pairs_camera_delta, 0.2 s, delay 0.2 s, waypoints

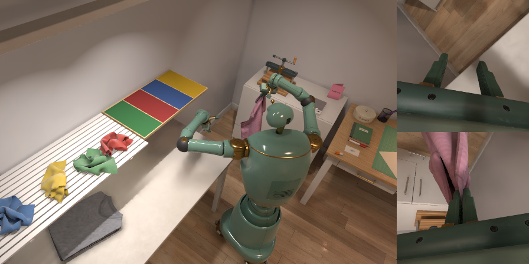R 451 -258 1973, -21 35 91, -98 -12 -18, 3. L 80 -33 2047, 26 36 90, -6 93 -36, 50. Base. Camera 2302, 8 -71 -70

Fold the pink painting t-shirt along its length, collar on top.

R: position x=+0 y=+2 z=-3 rotation rx=+3.1 ry=-5.5 rz=-14.2 grip=+2 | L: position x=+1 y=+0 z=+0 | base forward=+0 left=+0 turn_left=+0.0
